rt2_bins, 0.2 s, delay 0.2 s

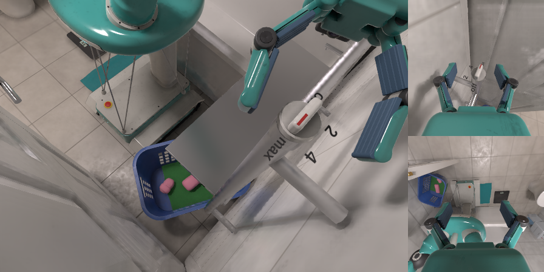R 524 -197 1169, 0 0 -100, 0 -100 0, 96. L 323 738 1432, 88 32 -35, 34 -94 0, 78. Camera 437 723 1591, -33 -19 -93, -68 73 9

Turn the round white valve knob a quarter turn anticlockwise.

0 128 128 128 128 128 128 0 128 128 128 128 128 128 194
